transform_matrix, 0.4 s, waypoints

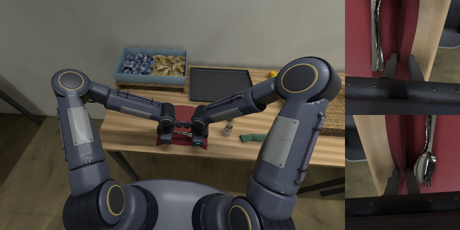R 378 -77 13, 0 0 -100, 100 0 0, 15. L 378 58 13, 0 0 -100, -100 1 0, 22. Base. Head 5 55. Camera 44 6 713, 57 5 -82, 9 -100 0
right matrix: 0.005 1.000 -0.002 0.378 1.000 -0.005 -0.004 -0.077 -0.004 -0.002 -1.000 0.013; gripper: 0.015
left matrix: -0.005 -1.000 -0.001 0.378 -1.000 0.005 -0.004 0.058 0.004 0.001 -1.000 0.013; gripper: 0.022
base: 0.000 0.000 0.000
head: 0.086 0.960

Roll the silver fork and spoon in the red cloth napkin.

right matrix: 0.005 1.000 -0.004 0.384 1.000 -0.005 -0.005 -0.078 -0.005 -0.003 -1.000 0.012; gripper: 0.006
left matrix: -0.005 -1.000 -0.002 0.385 -1.000 0.005 -0.003 0.058 0.003 0.002 -1.000 0.011; gripper: 0.006
head: 0.087 0.960
